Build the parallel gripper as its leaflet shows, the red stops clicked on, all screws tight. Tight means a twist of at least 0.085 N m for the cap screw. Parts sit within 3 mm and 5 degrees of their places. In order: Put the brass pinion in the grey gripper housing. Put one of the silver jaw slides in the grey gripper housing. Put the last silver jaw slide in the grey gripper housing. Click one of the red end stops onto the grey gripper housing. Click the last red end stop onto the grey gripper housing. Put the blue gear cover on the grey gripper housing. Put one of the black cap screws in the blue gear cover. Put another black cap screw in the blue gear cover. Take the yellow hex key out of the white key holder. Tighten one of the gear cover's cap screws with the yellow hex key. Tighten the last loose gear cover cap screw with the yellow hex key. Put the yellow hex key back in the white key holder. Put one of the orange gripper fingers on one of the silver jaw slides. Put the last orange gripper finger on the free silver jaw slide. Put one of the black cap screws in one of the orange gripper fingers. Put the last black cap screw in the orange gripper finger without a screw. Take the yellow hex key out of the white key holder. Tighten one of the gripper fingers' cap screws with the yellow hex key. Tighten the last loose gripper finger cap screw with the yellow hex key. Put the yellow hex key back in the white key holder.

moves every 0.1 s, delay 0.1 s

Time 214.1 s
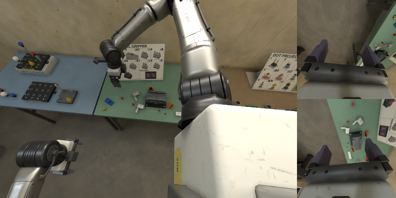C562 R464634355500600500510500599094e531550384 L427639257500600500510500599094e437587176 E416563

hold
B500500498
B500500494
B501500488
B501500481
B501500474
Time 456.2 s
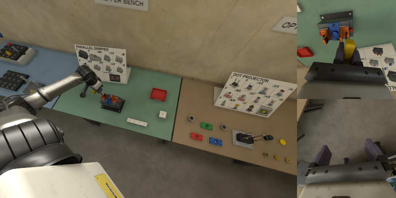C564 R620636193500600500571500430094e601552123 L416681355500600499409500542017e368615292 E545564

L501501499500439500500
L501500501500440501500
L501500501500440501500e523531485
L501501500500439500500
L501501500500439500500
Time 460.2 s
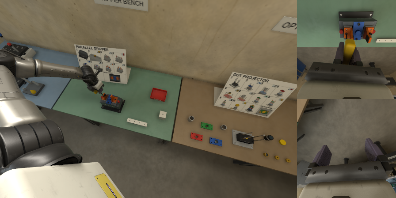C564 R620636193500600500571500430094e601552122 L417683356500600501590500457017e372579319 E545564

L500499499e498504497
L500496499e495504494
L500494500500484500500e490512486
L499496500499460500500e489520482
L500499500500444500500
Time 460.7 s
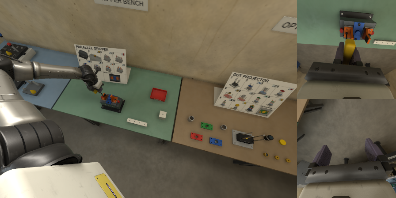C564 R620636193500600500571500430094e601552122 L417681355500600500596500473017e370582316 E545564

L500500501500440500500
L499500500500439500500
L499500499500439500500
L500500499501439500500
L500500500501439500500
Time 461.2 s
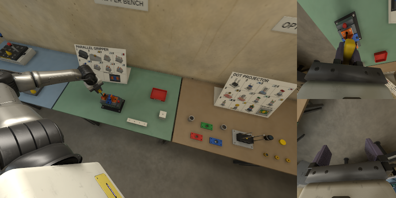C564 R620636193500600500571500430094e601552122 L417681355500600500575500566017e366593307 E545564

L500501499500440500500
L500501499500441500500
L500500500500441500500
L500500499500440500500
L500500500500440500500
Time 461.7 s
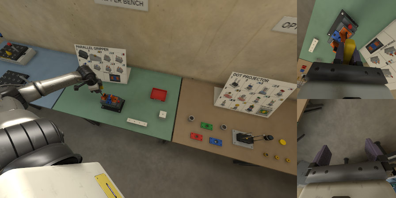C564 R620636193500600500571500430094e601552122 L417682355500600500464500593017e366606298 E545564

L501500499500440500500
L501500500500439500500
L501500500500439500500
L501500500500439501500
L501500500500439501500
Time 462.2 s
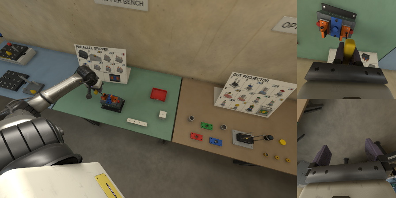C564 R620636193500600500571500430094e601552123 L417682355501600500402501519017e370620290 E545564

L501500500500439500500
L501500501500439500500e524532484
L501501501500440500500
L501501501500440500500
L500500501500440500500
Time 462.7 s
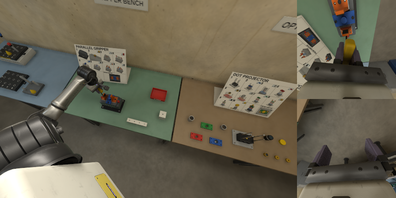C564 R620636193500600500571500430094e601552122 L417682355501600500450500414017e381636282 E545564

L500500501500441500500
L500502500500453501500e516512496
L500505500500475501500e500500501
L499505501500504500500e479483507
L500503500500534499500e466471512
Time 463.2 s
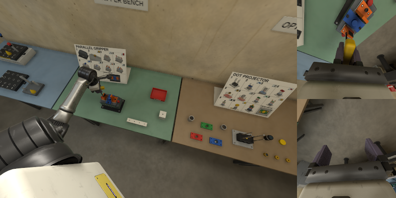C564 R620636193500600500571500430094e601552122 L417683355500600500523500403017e391644278 E545564

L500501499500554500500
L500501499500561500500
L500501499500562500500
L499501499500561500500
L499501499500561500500
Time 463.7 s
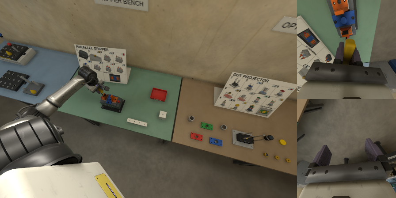C564 R620636193500600500571500430094e601552122 L417683355501600500431500427017e375629286 E545564

L499501499500561500500
L499501499501561500500
L499501499501561500500e490473516
L499501500500561501500
L499501500500561501500
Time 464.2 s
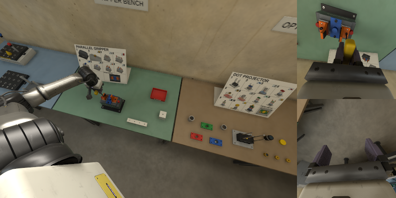C564 R620636193500600500571500430094e601552122 L417683355501600500405501531017e367612295 E545564

L499501500500560500500e497479513
L499501500500559500500
L499501500500559500500
L499501501500560500500
L500501500500560500500e503480516
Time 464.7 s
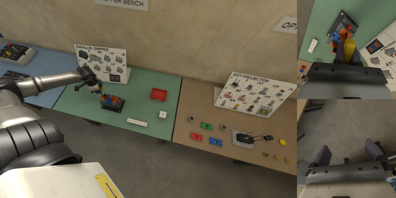C564 R620636193500600500571500430094e601552122 L416683355500600500484500599017e366599303 E545564

L500501500500561501500
L501501500500561501500
L500501500500561500500
L500501500500561500500
L501501500500561500500
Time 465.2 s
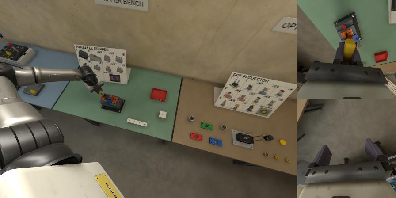C564 R620636193500600500571500430094e601552123 L417683356500600500582500557017e368588312 E545564

L501501500500560501500
L501501499500559501500e508490511
L500501499500552501500e502500502
L500501499500530500500
hold
